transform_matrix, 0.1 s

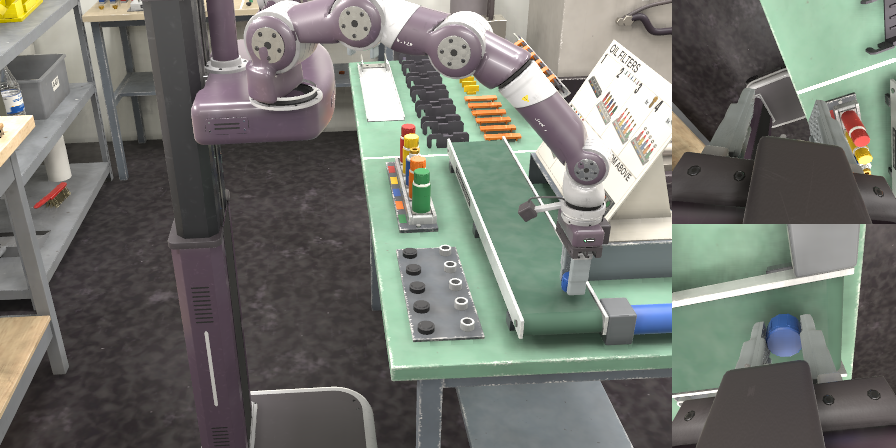R 538 -404 947, -1 0 -100, -1 -100 0, 33. L 245 476 1112, 0 0 -100, 84 -55 0, 57. Base. Camera 112 -1519 1683, 2 88 -47, 100 -4 -4
right matrix: 1.000 -0.013 -0.007 0.538 -0.013 -1.000 0.005 -0.404 -0.007 -0.005 -1.000 0.947; gripper: 0.033
left matrix: 0.546 0.838 0.000 0.245 0.838 -0.546 0.005 0.476 0.004 -0.002 -1.000 1.112; gripper: 0.057
base: 0.000 0.000 0.000

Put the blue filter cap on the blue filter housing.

right matrix: 1.000 -0.013 -0.011 0.538 -0.013 -1.000 0.007 -0.404 -0.012 -0.007 -1.000 0.981; gripper: 0.023
left matrix: 0.546 0.838 0.001 0.245 0.838 -0.546 0.004 0.476 0.004 -0.001 -1.000 1.112
